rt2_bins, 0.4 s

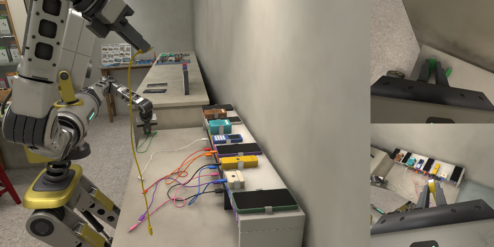R 352 -362 556, 60 38 -71, 53 -85 0, 15. L 278 438 17, -6 49 -87, 99 12 0, 15. Base. Camera 393 -988 610, 7 93 -37, 99 -10 -6

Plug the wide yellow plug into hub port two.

0 128 142 128 128 128 132 255 128 128 128 128 128 128 255 128 128 128
